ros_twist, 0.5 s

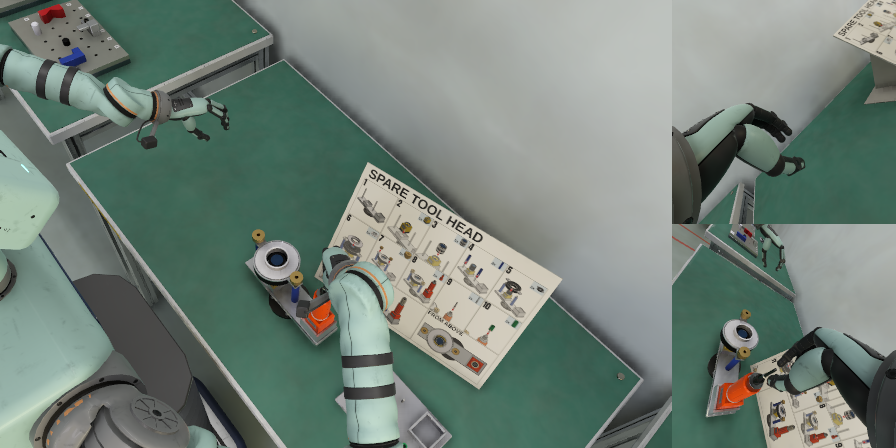R 425 -141 239, 0 9 -100, 56 82 8, 7, tips 13 25 105, 13 54 105, 5 36 62. L 478 288 212, 40 -20 -89, -88 19 -43, 34, tips 13 -16 105, 20 -62 106, 5 -62 105. Base. Camera 88 -429 1080, 42 36 -83, 75 -65 10

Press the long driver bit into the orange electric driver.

right_twist: {linear: {x: 0.000, y: -0.003, z: 0.023}, angular: {x: 0.00, y: 0.00, z: 0.00}}
right_gripper: {position: 0.008}
right_thumb: {thumb_x: 0.000, thumb_y: -0.002, thumb_z: 0.000}
right_index: {index_x: 0.001, index_y: 0.002, index_z: 0.002}
right_middle: {middle_x: 0.000, middle_y: 0.000, middle_z: 0.000}
left_twist: {linear: {x: 0.000, y: 0.000, z: 0.000}, angular: {x: 0.00, y: 0.00, z: 0.00}}
left_gripper: {position: 0.034}
left_thumb: {thumb_x: 0.000, thumb_y: 0.000, thumb_z: 0.000}
left_index: {index_x: 0.000, index_y: 0.000, index_z: 0.000}
left_middle: {middle_x: 0.000, middle_y: 0.000, middle_z: 0.000}
cmd_vel: {linear: {x: 0.000, y: 0.000}, angular: {z: 0.000}}
